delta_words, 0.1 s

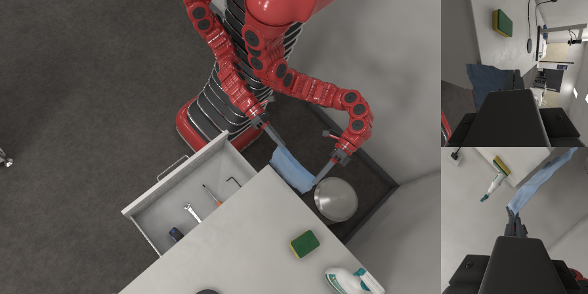R 325 1083 423, 65 17 -74, 52 61 60, 2. L 442 1081 287, -58 45 -68, -29 -89 -35, 2. Camera 1395, 9 93 35, 100 -9 0

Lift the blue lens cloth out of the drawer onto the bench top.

R left 2 down 5 near 1 tipnear 6 ccw 2 tipleft 7 open 2 L left 1 down 6 cw 1 close 2
